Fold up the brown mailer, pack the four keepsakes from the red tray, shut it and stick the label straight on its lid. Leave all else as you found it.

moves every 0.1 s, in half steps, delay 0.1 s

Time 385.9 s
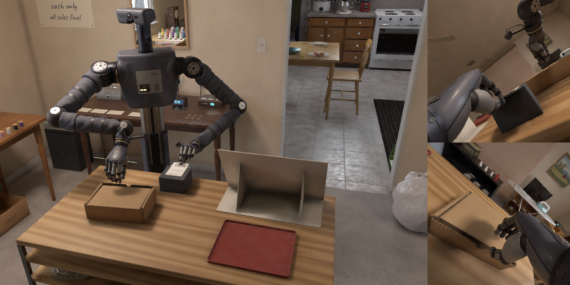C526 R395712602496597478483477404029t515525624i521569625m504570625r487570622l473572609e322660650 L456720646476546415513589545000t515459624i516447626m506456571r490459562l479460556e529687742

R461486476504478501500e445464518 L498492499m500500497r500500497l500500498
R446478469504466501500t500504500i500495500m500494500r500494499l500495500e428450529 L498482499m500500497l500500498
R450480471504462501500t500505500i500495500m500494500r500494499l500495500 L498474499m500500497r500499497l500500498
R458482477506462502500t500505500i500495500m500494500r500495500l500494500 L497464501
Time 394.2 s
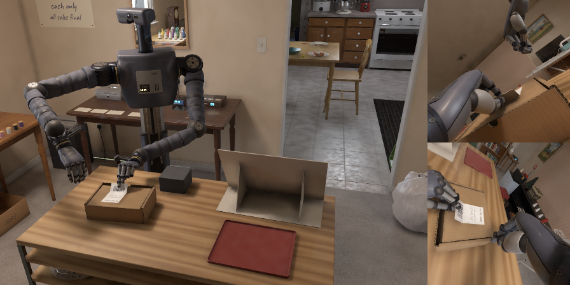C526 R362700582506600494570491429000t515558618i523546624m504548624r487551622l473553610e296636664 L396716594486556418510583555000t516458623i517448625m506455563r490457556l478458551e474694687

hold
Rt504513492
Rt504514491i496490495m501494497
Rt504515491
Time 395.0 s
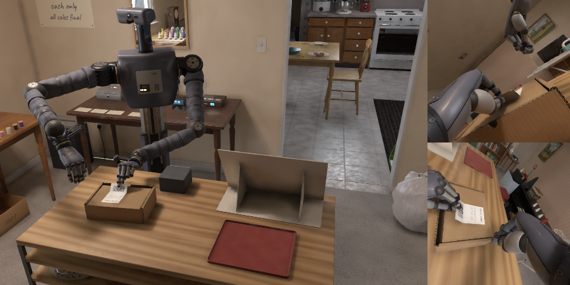C526 R362700582506600494570491429000t513560617i521545623m503548624r487551622l473553610e296636664 L396716594486556418507583555000t516458623i517448625m506455563r490457556l478458551e473694687

Rt505512493i499488494 L499500497503494507500
Rt506514492i500487494m501492496 L499498494500494507500e491492489
L501498496500494507500
Rt505511493i499488494m502493496 L499498497
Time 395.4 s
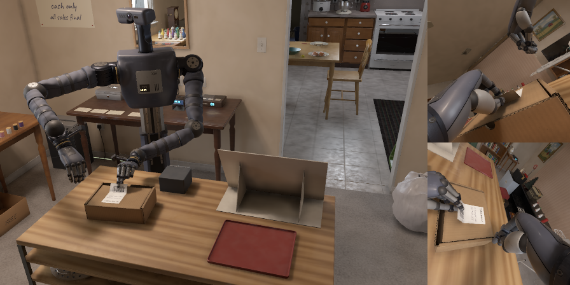C526 R362700582506600494570491429000t512560617i520545624m503548624r487551622l473553610e296636664 L395716593487556418500583556000t516458623i517448625m506455563r490457556l478458551e471693686

Rt505505498i499492496m502496498
Rt505507496i499491495m502495497
Rt505511493i498488494m501493496
Rt505512493
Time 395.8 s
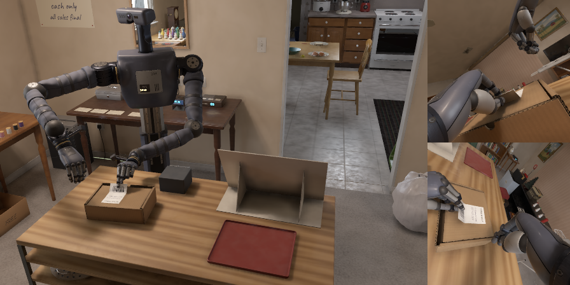C526 R362700582506600494570491429000t514560617i523544623m504549624r487551622l473553610e296636664 L395716593487556418499583556000t515458623i517448625m506455563r490457556l478458551e471693685

Rt504513492m501493496
R514506497500498500500t504511493
R548524489500494500500t504510494 L500498500502496501500e498492492
R579540478500490500500t504511493 L501500498501494503500e495490489
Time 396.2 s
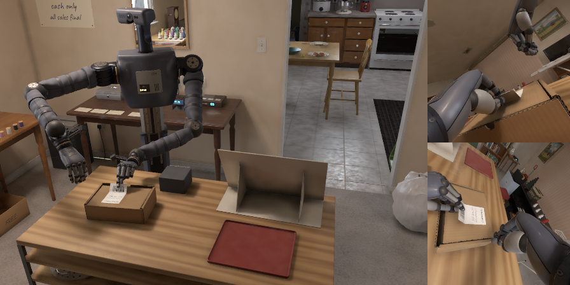C526 R364700582506600494571491430000t514561617i522545623m504549624r487551622l473553610e297636663 L395716593487556418499583556000t515458623i517448625m506455563r490457556l478458551e471693685

R594548474500488500500t504512493 L502500497499494504500e494490491
R592550474500488500500 L501500498501496503500
R588548477500488500500
R573542481497492501500t504510493i497489494
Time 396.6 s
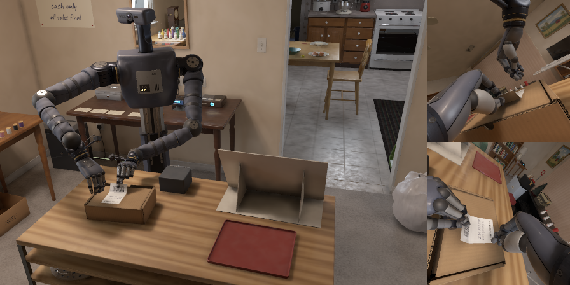C526 R383711576507600495577492436000t515561617i522545624m504549624r487551622l473553610e309641652 L395715592489556418495582557000t515458623i517448625m506455563r490457556l478458551e469691683

R541534489497496501500t504510494
R509530497t504511493i497488494
R498526499t504513492i497488494
R499524502 L500500500
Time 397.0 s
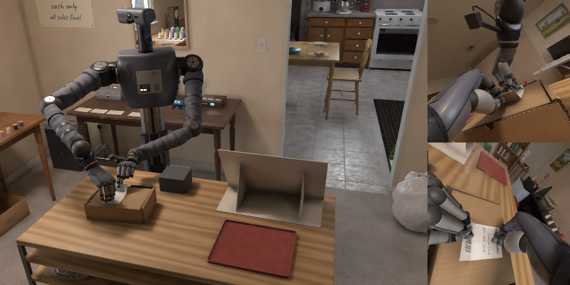C526 R390718574507600495579492439000t514561617i522545623m504548624r487551622l473553610e318647647 L395715593489556418495582557000t515458623i517448625m506455563r490457556l478458551e469692683

R499524502
R499526502
hold
R496526502
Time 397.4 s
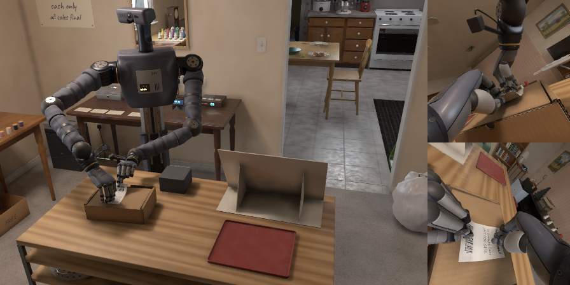C526 R391719574507599493578490439000t514561617i522544623m504547623r487551622l473553610e319648647 L395715593489556418495582556000t516458623i517448625m506455563r490457556l478458551e469691683

hold
hold
hold
hold
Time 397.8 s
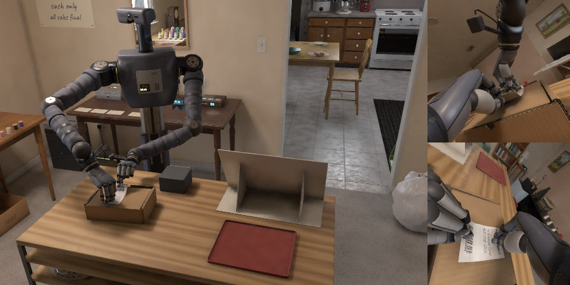C526 R391719574508599493578490439000t514561617i522544623m504547623r487551622l473553610e319648647 L395715593489556418495582556000t516458623i517448625m506455563r490457556l478458551e469691683

L500504493
hold
hold
Lt504488495i503516492
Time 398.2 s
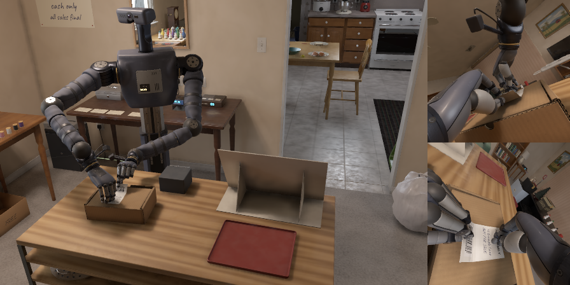C526 R391719574508599493578490439000t514561617i522544623m504547623r487551622l473553610e319648647 L395715593489556418495582556000t516458623i517448625m506455563r490457556l478458551e469691683

Lt501495498i501507497
Lt500501500i500499500
L499504494t500502500i499498500
Lt500503500i499497500
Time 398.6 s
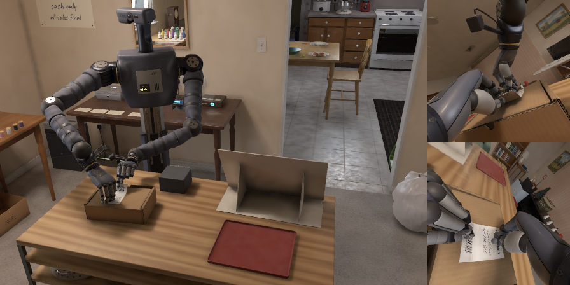C526 R391719574508599493578490439000t514561617i522544623m504547623r487551622l473553610e319648647 L395715593489556418495582557000t516459623i517447625m506455563r490457556l478458551e469691683

Lt500504500i499496500
Lt500509500i499492500m500502503r500502504l500501503
Lt500510501m500502505
Lt500510501m500501508r500502507l501502506
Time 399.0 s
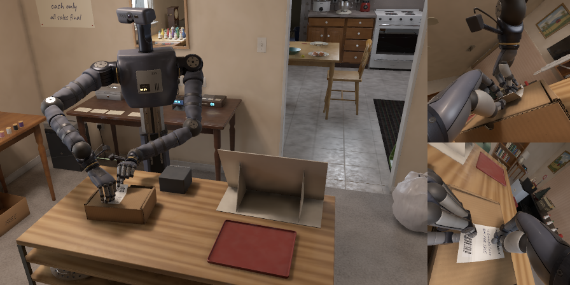C526 R391719574508599493578490439000t514561617i522544623m504547623r487551622l473553610e319648647 L395715593489556418495582556001t515465623i516441625m506456565r490458558l478459553e469691683

Lt500507501i499497500
Lm500499504r500500504l500500503
L500504500t501502501m500500502r500500502l500500502
L502504508t501501501i500500501m500500502r500500502
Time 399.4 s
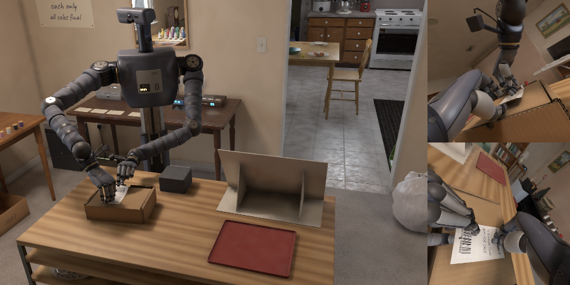C526 R391719574508599493578490439000t514561617i522544623m504547623r487551622l473553610e319648647 L396715593489556418495582556011t514473624i515437625m506457572r490459564l478460558e469691683

L502502518m500500502r500500502
L503500528t500501500i500501500l501500501
L503496536e519508511
L502494540t498501500e522508510
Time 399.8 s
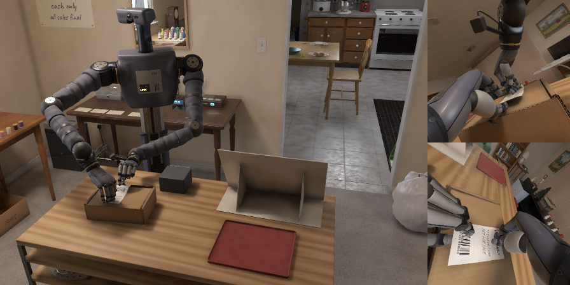C526 R391719574508600494578490439000t514561617i521543622m505546622r487551622l473553610e319648647 L397716596489556418495582556009t517471625i515437626m506457574r490460566l479461559e471693685

R492522494 L502490540
R491518489 L503484543502500501500
R498518506502506501500e499492497 L519476547t499498499
R503518528502514501500 L532468553
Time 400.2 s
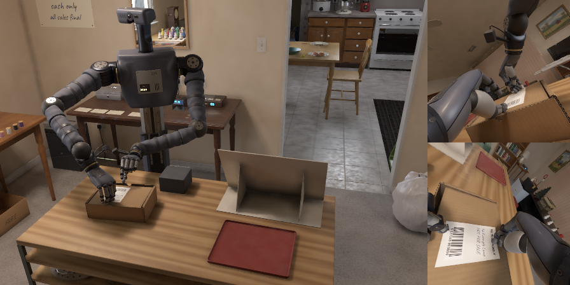C526 R391718573507600494578490438000t514561617i521543622m505547623r487551622l473553610e320648647 L398713605489556418495582557009t515472625i515438625m506457574r490460566l479461559e475695687

R509518552503518502500 L550460555t500498500
R509518566503518502500 L562452551e574494518
R509520569503518502500 L572446541e579484514
R509520562503518499500 L571446531e577480515
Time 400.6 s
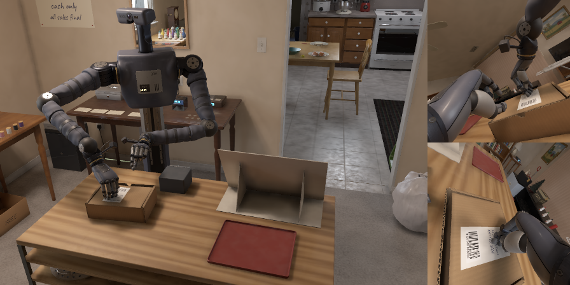C526 R393719582506600493570490429000t514561617i522544623m505547623r487551622l473553610e315643648 L409703616489556418495582557007t515469625i515438625m506457574r490460566l479461559e489696692

R508520556503520499500 L549462516
R507518550503520502500 L519486503
R506518545503516502500
R503516536502512501500
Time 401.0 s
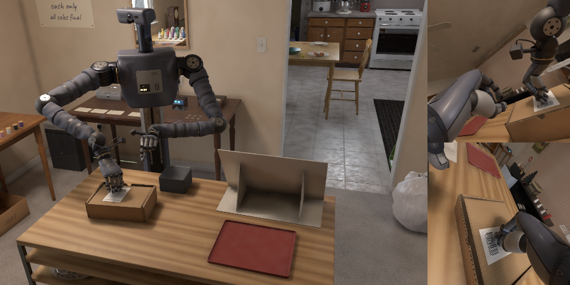C526 R395719592505600492559490420000t514561617i522544623m505547623r487551622l473553610e311646652 L417697620489556418495582557007t515469625i515438625m506457574r490459566l479461559e500693694

R501506524
R500490514
R498466503
R498442496e492462497
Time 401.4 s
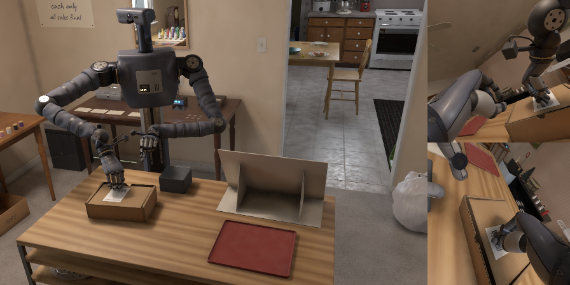C526 R395718596505600493556491418000t514561617i522545623m504547623r487551622l473553610e310648653 L417697619489556418495582557007t515469625i515438625m506457574r490459566l479461559e500693694

R498452496e494470498
hold
R500498500
hold
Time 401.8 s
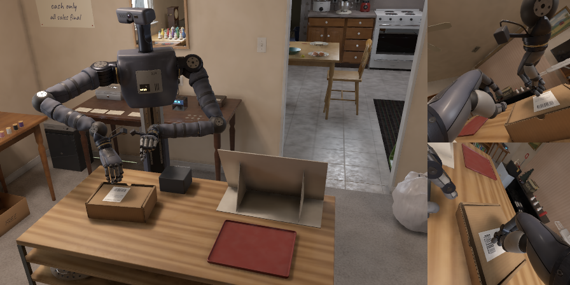C526 R395710596505600492556491418000t514561617i522545623m504547623r487551622l473553610e308643653 L417697619489556418495582557007t515469625i515438625m506457574r490459566l479461559e500693694

hold
hold
L501498503
L501498506
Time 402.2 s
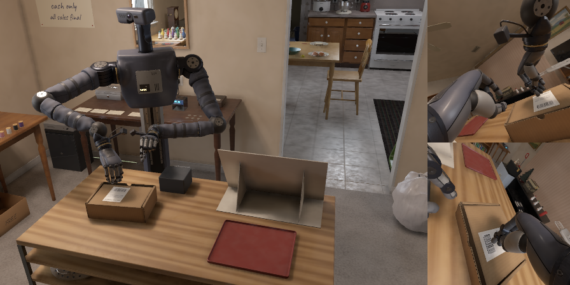C526 R395710596505600493556491418000t514561617i522545623m504547623r487551622l473553610e308643653 L417697619489556418495582557007t515469625i515438625m506457574r490459566l479461559e500693694

hold
hold
hold
R496516478
R490530457
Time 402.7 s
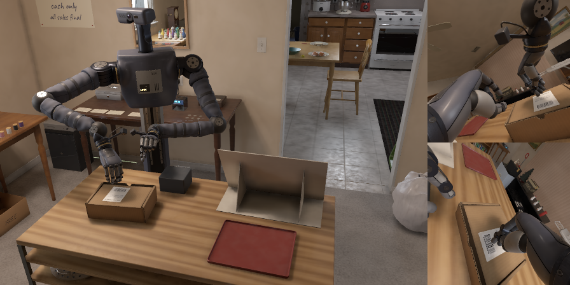C526 R395710596505600493556491418000t515561617i522545623m504547623r487551622l473553610e308643653 L417697620489556418495582557007t515469625i515438625m506457574r490459566l479461559e500693694

R490538450
R493536452
R494530462
R496522471
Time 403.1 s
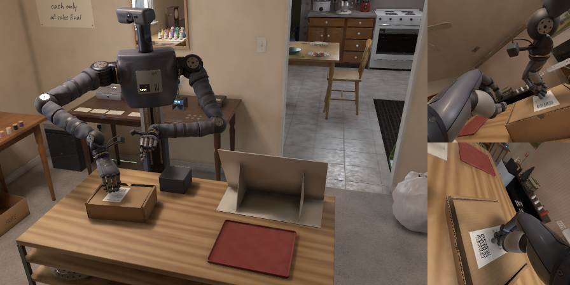C526 R393717586505600493556492418000t514561617i522545623m504547623r487551622l473553610e313645651 L417697620489556418495582557007t515469625i515438625m506457574r490459566l479461559e500693694

R494514472
R492516468
R491518463
R490518464e518496488
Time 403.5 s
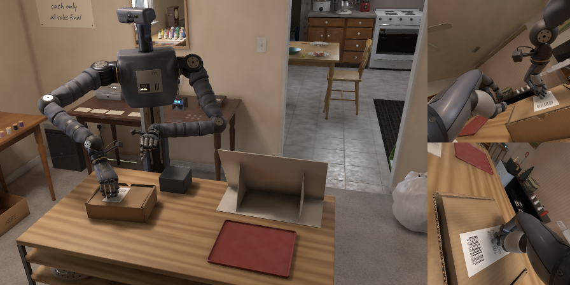C526 R392719580505600492556491418000t514561617i521543622m505546622r487551622l473553610e316646649 L417696621489556418495582557007t515469625i515438625m506457574r490459566l479461559e500693694

R491520477
R492516490
R493502496
R493484496
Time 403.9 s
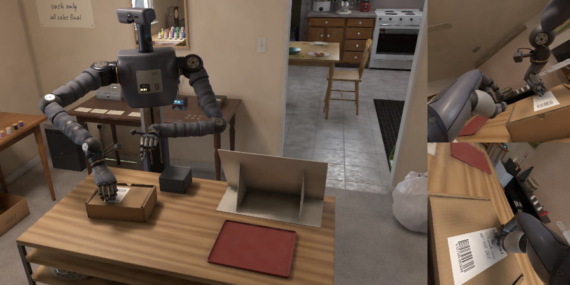C526 R392719576505600492556491418000t514561617i521543622m505546622r487550621l473553610e318645647 L417697621489556418495582557007t515469625i515438625m506457574r490460566l479461559e500693694

R499456502
R505436511
R504452512
hold
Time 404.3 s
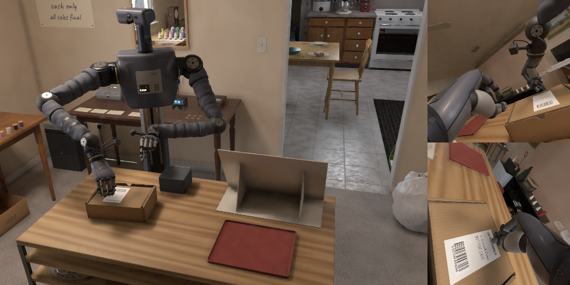C526 R392711576505600493556491418000t515561617i522545623m505546622r487550621l473553610e316641648 L417697619489556418495582557007t515469625i515438625m506457574r490459566l479461559e500693694

hold
hold
hold
hold
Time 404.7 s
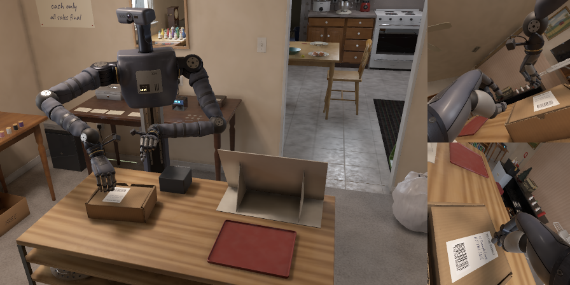C526 R392709576505600493556491418000t515561617i522545623m505546622r487550621l473553610e315640648 L417697620489556418495582557007t515469625i515438625m506457574r490460566l479461559e500693694

R507518526
R509538547
R508542546
R503536531
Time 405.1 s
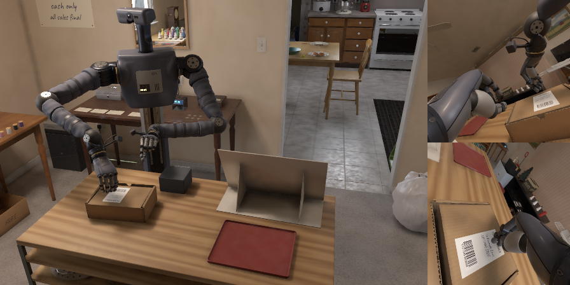C526 R393713581505600493556491418000t515561617i522545623m505546622r487551621l473553610e314643649 L417697620489556418495582557007t515469625i515438625m506457574r490459566l479461559e500693694

R501534517e502512501
R500532507
R501520503
R499520504
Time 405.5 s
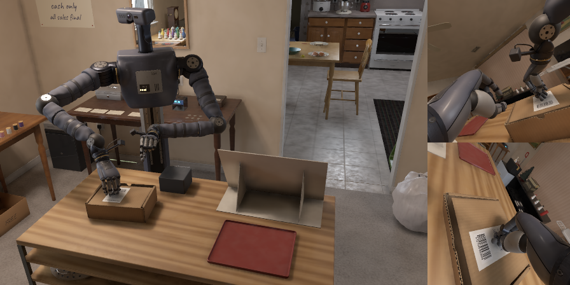C526 R393719585505600492556490418000t515561617i522544623m505546622r487551621l473553610e313645650 L417697620489556418495582557007t515469625i515438625m506457574r490459566l479461559e500693694

hold
hold
hold
R499518504
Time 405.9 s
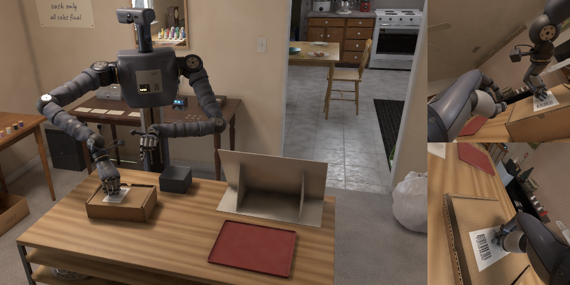C526 R393719585505599491556490418000t515561617i521544623m505546622r487551621l473553610e313646650 L417697620489556418495582557007t515469625i515438625m506457574r490460566l479461559e500693694

R498502506
R496482507
R490454508
R486434510
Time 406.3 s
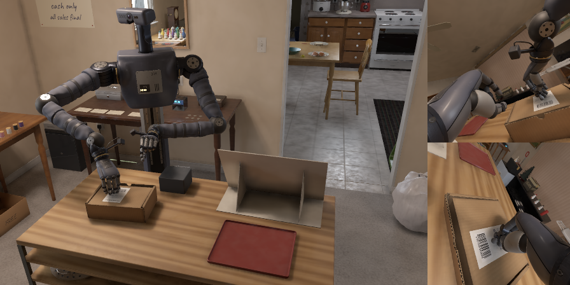C526 R393717586505600493556491418000t515561617i522545623m505546622r487551621l473553610e313645650 L417697620489556418495582557007t515469625i515438625m506457574r490459566l479461559e500693694

R489454509
R497484505
hold
hold
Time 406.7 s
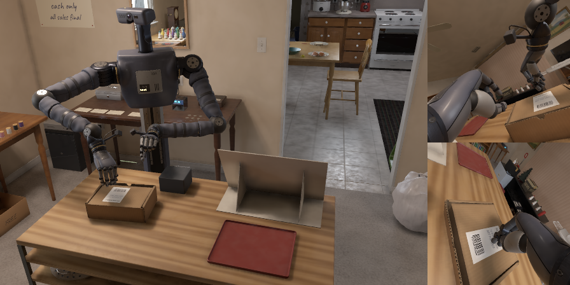C526 R391709588505600492556491418000t515561617i522545623m505546622r487551621l473553610e309641652 L417697620489556418495582557007t515469625i515438625m506457574r490460566l479461559e500693694

hold
R488474511t504512493m500496499r500501500l500501500 L510492507t500504500i499496500
R476448522t502494503i499501500m499511504r499513504l497511502 L524484511t500512500i499488500
R460436535t498457511i500533506m498539507r499533505l496532501 L534478513t500520500i500480500
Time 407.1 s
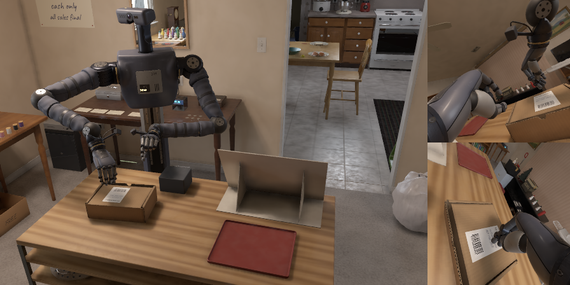C526 R389706589505600493556491418000t514561617i522545623m504546623r487552622l472554610e308640653 L419696620489556418495582557010t515472625i515435625m506457574r490459566l479461559e501693695

R448438545t500434509i502554503m499553504r499544501l499543495e442466550 L540474512t500524500i500476500
R440444551t498436508i502550501m500550501r501540496e437466562 L541472511t500525500i500475500
R436452553t503458496i498530495m502524497 L541474511t500523498i500480499
R436464549t502482496i497513496m501510497r501510497l502509495 L535478509i501487498
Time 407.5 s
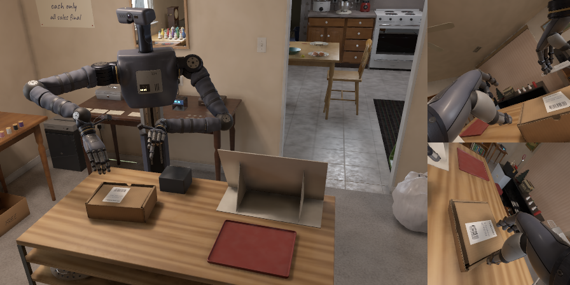C526 R378693599505600492556491418082t513501626i524597627m503600627r487601623l470597606e297633663 L427690623489556418495582557057t515502625i515403626m506457574r490459566l479461559e509690697

R443472542i498506498 L526484508e527484506
R466486526 L514492504
hold
hold
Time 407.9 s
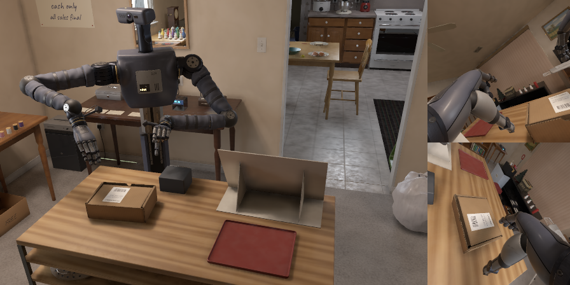C526 R368688606505600492556491418096t515488623i521606624m504606625r487606622l473602603e288631676 L431687625489556418495582557071t515512623i516395624m506457574r490460566l479461559e514687699

hold
hold
hold
hold
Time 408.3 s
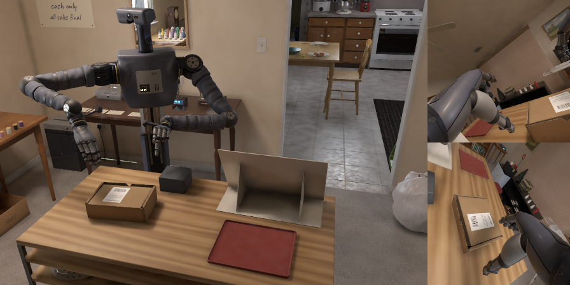C526 R369688606505600493556491418096t515488623i521606624m504606625r487606622l473602603e288631676 L432688624489556418495582557071t515512623i516395624m506457574r490460566l479461559e514687699

hold
hold
hold
hold
hold
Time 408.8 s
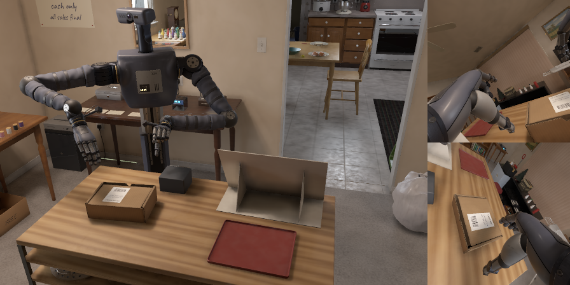C526 R369688606505600493556491418096t515488623i521606624m504606625r487606622l473602603e288631676 L432688624489556418495582557071t515512623i516395624m506457574r490459566l479461559e514687699

hold
hold
hold
hold
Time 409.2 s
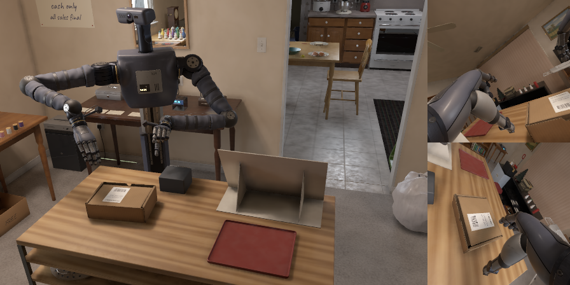C526 R369688606505600493556491418096t515488623i521606624m504606625r487606622l473602603e288631676 L432688624489556418495582557071t515512623i516395624m506457574r490459566l479461559e514687699

hold
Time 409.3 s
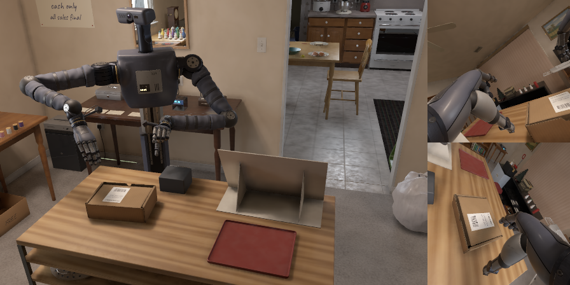C526 R369688606505600493556491418096t515488623i521606624m504606625r487606622l473602603e288631676 L432688624489556418495582557071t515512623i516395624m506457574r490459566l479461559e514687699

hold
hold
hold
hold
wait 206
done
